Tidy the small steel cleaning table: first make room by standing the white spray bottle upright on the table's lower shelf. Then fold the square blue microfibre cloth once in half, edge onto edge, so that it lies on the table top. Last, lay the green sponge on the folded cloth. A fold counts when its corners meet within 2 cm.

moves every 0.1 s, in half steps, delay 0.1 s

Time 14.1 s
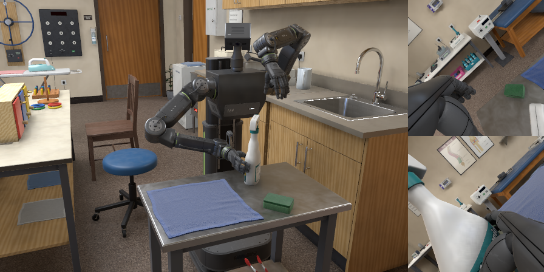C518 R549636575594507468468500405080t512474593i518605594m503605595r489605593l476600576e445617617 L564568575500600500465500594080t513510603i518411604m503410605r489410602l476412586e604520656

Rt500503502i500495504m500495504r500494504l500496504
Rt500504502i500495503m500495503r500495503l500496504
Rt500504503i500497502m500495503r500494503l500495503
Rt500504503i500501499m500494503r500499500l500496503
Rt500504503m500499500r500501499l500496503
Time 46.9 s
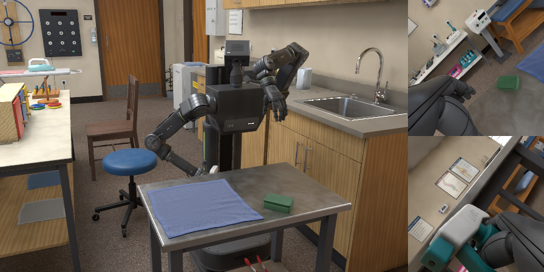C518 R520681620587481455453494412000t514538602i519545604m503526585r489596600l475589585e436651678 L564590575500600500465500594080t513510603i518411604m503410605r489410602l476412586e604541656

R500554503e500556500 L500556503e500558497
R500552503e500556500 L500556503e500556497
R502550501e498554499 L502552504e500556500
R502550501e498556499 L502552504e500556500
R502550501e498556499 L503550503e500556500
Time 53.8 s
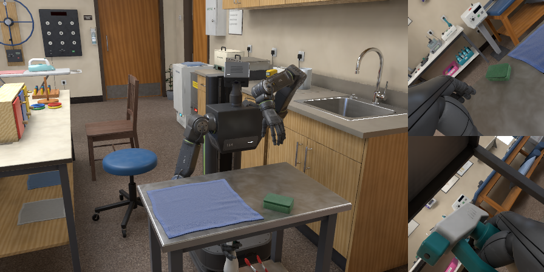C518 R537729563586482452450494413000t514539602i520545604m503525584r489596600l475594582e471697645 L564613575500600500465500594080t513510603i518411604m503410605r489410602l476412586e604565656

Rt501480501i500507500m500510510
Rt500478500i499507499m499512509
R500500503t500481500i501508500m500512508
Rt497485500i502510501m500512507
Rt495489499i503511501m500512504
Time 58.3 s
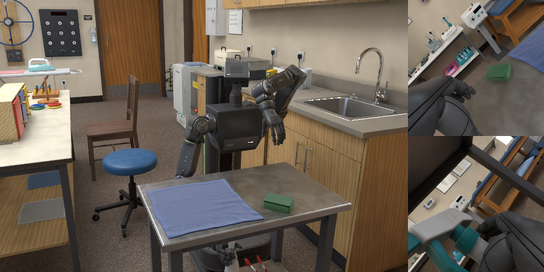C518 R533734560586481452450494414069t506491598i518573605m503573605r489596600l475594582e473696642 L564613575500600500465500594080t513510603i518411604m503410605r489410602l476412586e604565656

R468510520
R449514531
R434514537
R412508545501498508500
R392500551501494518500
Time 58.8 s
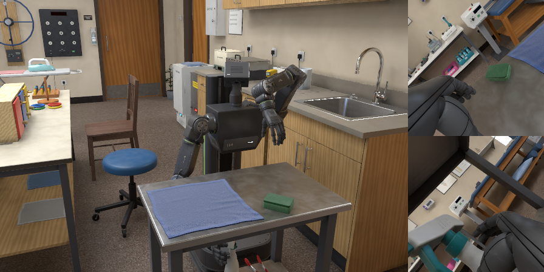C518 R527736564586481452450494414069t506491598i518573605m503573605r489596600l475594582e469696645 L564613575500600500465500594080t513510603i518411604m503410605r489410602l476412586e604565656

R379490554502490530500
R373480554503486538500
R373472552504484542500
R376468551505484545500e374392509
R376468551503484547500
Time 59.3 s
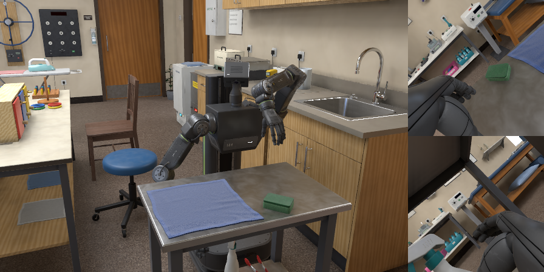C518 R503735575590500457457487410069t506491598i518573605m503573605r489596600l475594582e445684652 L564613575500600500465500594080t513510603i518411604m503410605r489410602l476412586e604565656

R376470551503484547500
R376472551503484547500
R377472550503484547500
R377472550503484547500
R380474550503484544500
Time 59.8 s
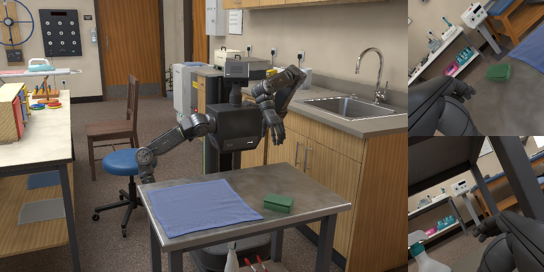C518 R477731586589531467473479406069t506491598i518573605m503573605r489596600l475594582e425660651 L564613575500600500465500594080t513510603i518411604m503410605r489410602l476412586e604565656

R388476546503486541500
R399478542503486538500
R417482533502490532500
R436486525501492524500
R459492516500494516500
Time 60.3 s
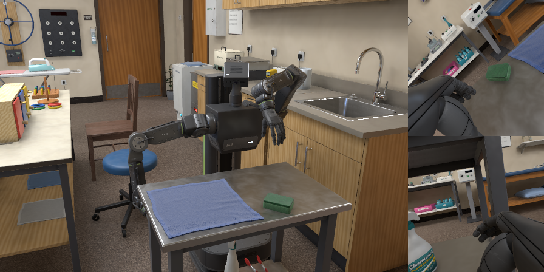C518 R455727595579557477489476403069t506491598i518573605m503573605r489596600l475594582e420638642 L564613575500600500465500594080t513510603i518411604m503410605r489410602l476412586e604565656

hold
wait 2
R500498503
hold
Ri500501500
Rt502500502i500505500m500503500r500499500
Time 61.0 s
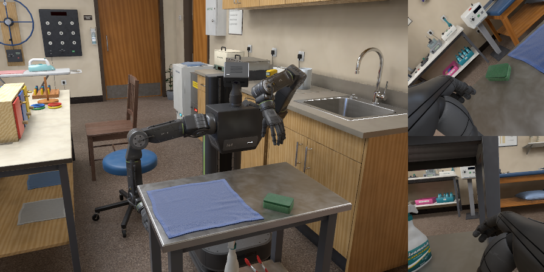C518 R450726597576562480493476403069t506491598i518573605m503573605r489596600l475594582e421634639 L564613575500600500465500594080t513510603i518411604m503410605r489410602l476412586e604565656

Rt504499504i500509500m500508500r500498500l500499501
Rt506499505i500513499m500513500r501496501l501497502
Rt505500504i500508500m500512500r501495502l501496503
Rt503500502m500508500l501496503
Rt502500500i500502499
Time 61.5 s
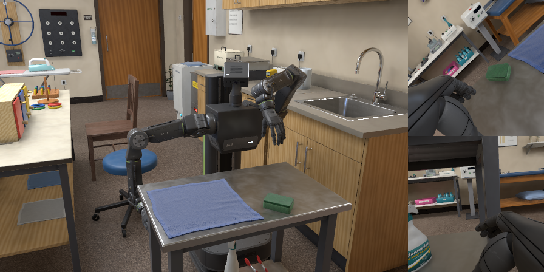C518 R450726597576562480493476403080t511490603i518587605m503587606r490591602l476591584e421634639 L564613575500600500465500594080t513510603i518411604m503410605r489410602l476412586e604565656

hold
hold
R502496501 L500496503
R502488501e500492500 L500490503e498492499
R502478501e500482500 L500480503e498480499
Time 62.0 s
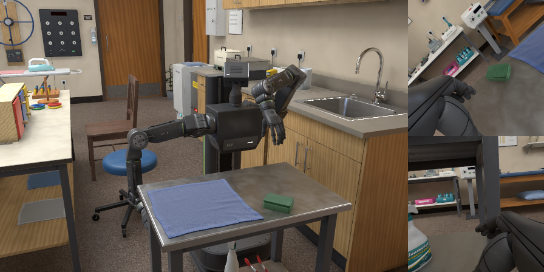C518 R450726597576562480493476403080t513490603i518585605m503589606r490590602l477588585e421634639 L564613575500600500465500594080t513510603i518411604m503410605r489410602l476412586e604565656

R500466503e499470502 L503468503e498468499
R500454503e499458502 L503456503e498458499
R500444503e501446496 L502444504e498452499
R502436501e502438491 L500436503e498448499
R500436500e502438491 L500436503e498446499
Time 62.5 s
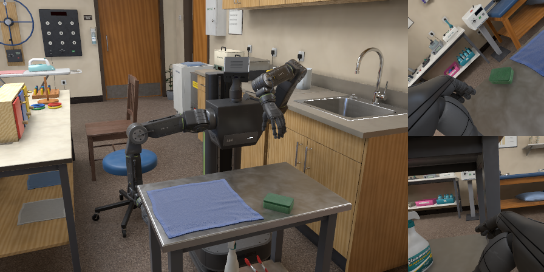C518 R450718597576562480493476403080t513490603i518585605m503589606r490590602l477588585e421628639 L564605575500600500465500594080t513510603i518411604m503410605r489410602l476412586e604559656

R500438500e501442496 L502440501e497446497
R502442501e500444500 L500444503e497446497
R500442503e500446500 L502444504e498446499
R500444503e500448503 L502446504e498446499
R500444503e499446502 L502444504e498446499
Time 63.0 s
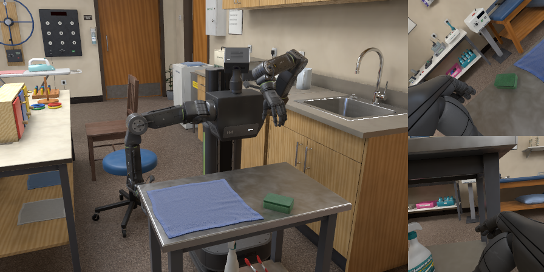C518 R450706597576562480493476403080t513490603i518586605m503589606r490590602l477588585e421615637 L564593575500600500465500594080t513510603i518411604m503410605r489410602l476412586e604548656

R502446501e499448504 L500444503e497446497
R502442501e499446502 L500442503e497446497
R502440501e500444500 L500440503e497446497
R500442503e500444500 L503442503e498446499
R500444503e499448502 L503446503e498446499
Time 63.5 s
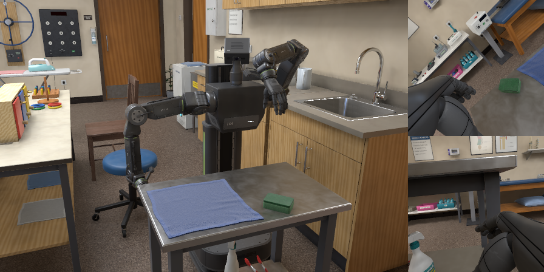C518 R450695597576562480493476403080t513490603i518586605m503589606r490590602l477588585e421604637 L564582575500600500465500594080t513510603i518411604m503410605r489410602l476412586e604536656

R500444503e499446502 L503444503e498446499
R502444501e499448504 L500446503e498446496
R502440501e499444502 L500442503e497444497
R502442501e499444502 L500442503e497444497
R500442503e499446502 L502444504e498444499
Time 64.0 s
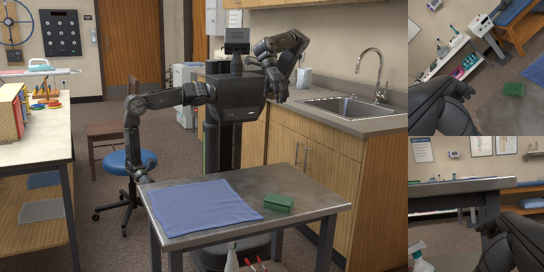C518 R450684597576562480493476403080t513490603i518586605m503589606r490590602l477588585e421593637 L564571575500600500465500594080t513510603i518411604m503410605r489410602l476412586e604525656

R500444503e499446502 L502444504e498446499
R500444503e499446502 L502444504e498446499
R502444501e500446500 L502444504e497446497
R502444501e499448502 L500446503e497448497
R502446501e499450504 L500448503e498448496
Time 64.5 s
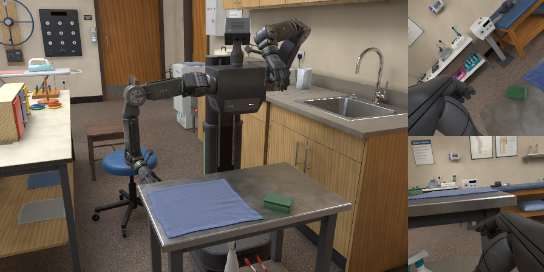C518 R450673597576562480493476403080t513490603i518586605m503589606r490590602l477588585e421582637 L564560575500600500465500594080t513510603i518411604m503410605r489410602l476412586e604514657

R500452503e497456510 L500452503e498448496
R500460503e496464515 L502460504e498450496
R500472503e497476510 L503472503e500464497
R502482501e498486506
hold
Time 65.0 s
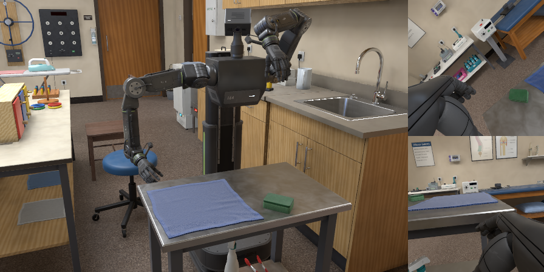C518 R450665597576562480493476403080t513490603i518587605m503589606r490590602l477588585e421573639 L564552575500600500465500594080t513510603i518411604m503410605r489410602l476412586e604504656

hold
L500496503
hold
hold
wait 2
L502498504
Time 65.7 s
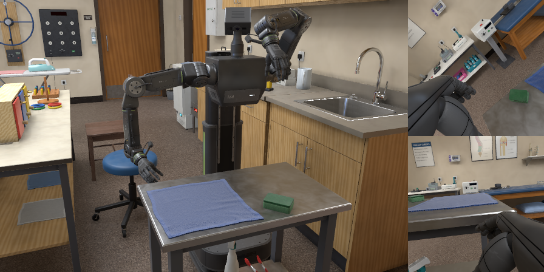C518 R450664597576562480493476403080t513490603i518587605m503589606r490590602l477588585e421573639 L564551575500600500465500594080t513510603i518411604m503410605r489410602l476412586e604503656

hold
hold
hold
R500498503
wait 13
R502502501504502508500t500511502i500495501m500496500r500495500l500496502 L493512502t500495501i500505501m500505500r500505500l500503502
R500506500509506518500t500516502i500489501m500490500r500489500l500492504 L485526503499502502500t500490501i500510501m500511500r500511500l500508504
R498510496513508529500t500516501i500490500m500489500r500489500l500492504 L473544504499504502500t500489501i500513501m500512500r500512500l500509504
R499514492517510537500t500512500i500494499m500489500r500489500 L465556505497506503500t500488500i500511500m500512500r500512500l501509504
R499516489517510542500t500511500i500493499m500489500r500489500l500493503 L459564506497506503500t500489500i500511500m500512500r500512500l501508502
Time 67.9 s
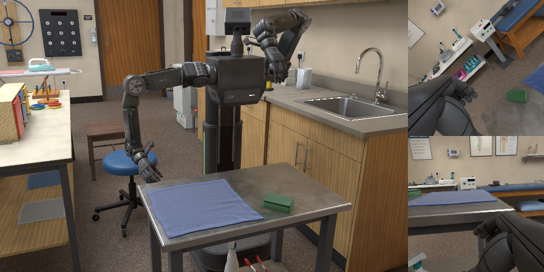C518 R450666597570568480493479402062t513504605i518577606m503580606r490580603l477581589e421570637 L562555575500600500466500594068t513501605i518421606m503420605r490420602l476419589e603503655

R499518492520510545500t500513500i500490500m500488500r500489500l500489502 L457568506497508503500t500488500i500511500m500512500r500512500l500511501e492526468
R499516492520510545500t500506500i500489500m500488500r500489500l500485501 L457570506499508504500t500488500i500511500m500512500r500512500l500513500e501540457
R499512492520510545500t500504500i500489500m500488500r500489500l500488500 L457570506499508504500t500489500i500510500m500510500r500510500l500511500e510552449
R499504489523510545500t500503500i500495500m500494500r500494500l500495500e526458459 L458570504t500492500m500505500r500505500l500506500e510558446
R500492487524510543500i500495500m500496500r500495499l500496500 L458568504497506503500t500497500m500503500r500503500l500503500e508564445
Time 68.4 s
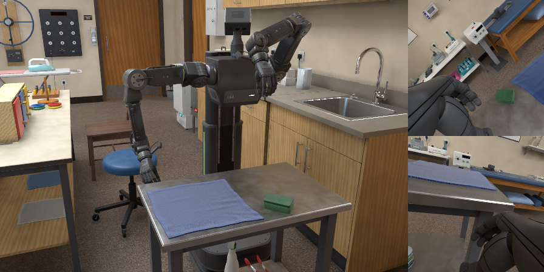C518 R448670594546588487490490401033t513517605i518563606m503562606r490563603l477564592e424562630 L553568575498600499470500595032t513484605i518439606m503439605r490439602l477437592e602509649

R500472487530510540500t500503499i500497499m500498499 L458568504497506503500t500498499i500503499e507568444
R501450486532510536500t501511497i500492498m500495498 L457570506499508504500t501491498i500506499m500504499e506574445
R501418486536508529500t500501500i500499500m500499500 L458570504499506504500t500499500i500499500m500501500e502580447
R501390486538506523500 L458570504499506504500i500498500e500586449
R503368484534504515500m500502501 L459570506497506503500e498590452
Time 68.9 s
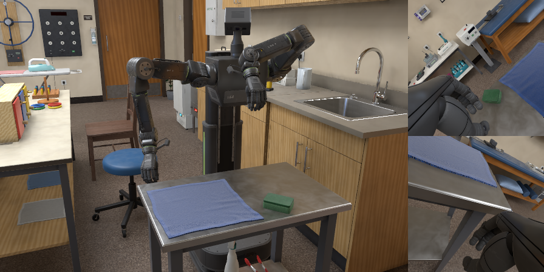C518 R447664592521598504484507402018t514525603i518555604m503556605r490558602l477560592e435547617 L544583576496600499475500597019t513476604i518445605m503443605r490441602l477440592e604522638

R506360487529498508500 L458568507497506503500i500499500e495594455
R512366489518486499500 L458570507497506503500t500501500e490590461
R518382491508472493500 L458570507499506504500e488588467
R522410495496462492500 L458570507499506504500e481584472
R525438495488458490500 L458570507499506504500e479576478
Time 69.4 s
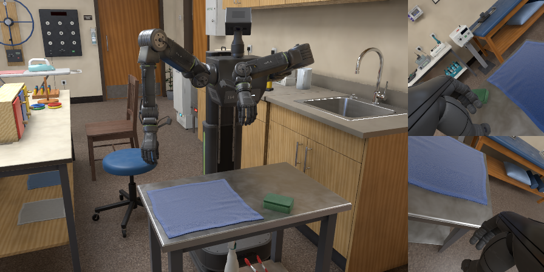C518 R449639589515596522488524404024t513521605i518558605m503558606r490558602l477560592e445520623 L535597576494600498479500598024t513479604i518442605m503442605r490441602l477440592e603540630

R528464497483458489500 L459570506499506504500e481578482
R531480497479458488500 L461572504499506504500e474574484
R531490497478458490500 L462572505499506504500e476574488
R532494492478458490500e440572567 L462572505499506504500e476580491
R531498484476458491500e438606571 L464572507499506504500e474584497
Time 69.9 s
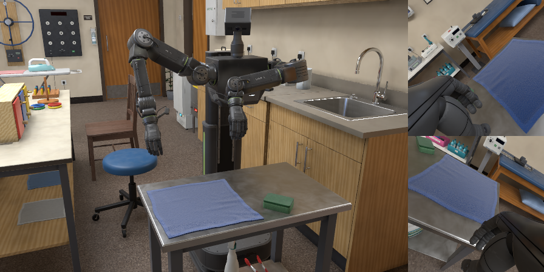C518 R454630588516597516518513402024t513521605i518558605m503558606r490558602l477560592e428526647 L527611577491600499483500598024t513479604i518442605m503442605r490441602l477440592e598555626

R527500473475458493500 L465574505499506504500e477590500
R517508444474462500500 L468574502499506504500e475586503
R506514417478470505500 L466574501497506503500e471590507
R489520393483488512500 L470576496497504503500e473594514
R473524378491504518500 L475578493497504503500e471590517
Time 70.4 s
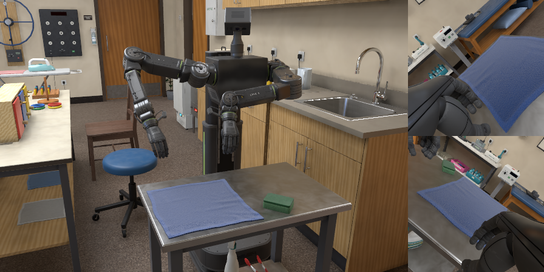C518 R458632580516599504544497410024t513521605i518558605m503558606r490558602l477560592e419546655 L519626577488599499487500599024t513479604i518442605m503442605r490441602l477440592e594572626

R464532373495516522500 L483578489e472586521
R463540375498522522500 L491576485e472574521
R472552392498520519500 L501568480499502502500e478566521
R481562412497516513500 L506560477e481556520
R492564440498512509500 L509548479e483544517
